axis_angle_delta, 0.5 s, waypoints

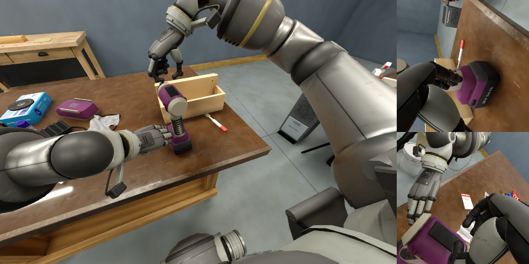R 547 -75 1157, 0 0 -100, -14 99 0, 11, tips 14 22 90, 15 57 91, 5 36 62, -9 34 55, -18 33 50. L 473 13 1001, 57 9 -81, -14 99 1, 81, tips 13 13 102, 17 -89 104, 3 -93 104, -11 -93 100, -24 -91 84. Camera 199 -28 1328, 63 -24 -74, -36 -93 0

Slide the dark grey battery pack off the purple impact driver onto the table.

right position: 0.0 0.0 0.0; rotation: 0.94 -0.23 0.24 0.1; thumb: 0.0 0.0 -0.1; index: 0.0 0.0 0.0; middle: 0.0 0.0 -0.1; ring: 0.0 0.0 -0.1; little: -0.1 0.0 0.0
left position: -0.6 -8.0 -2.3; rotation: 0.11 -0.99 0.00 16.6; gripper: 8.0; thumb: 0.0 0.1 0.0; index: 0.0 -0.2 -0.1; middle: 0.0 0.1 0.1; ring: 0.0 0.1 0.1; little: 0.0 0.0 0.0
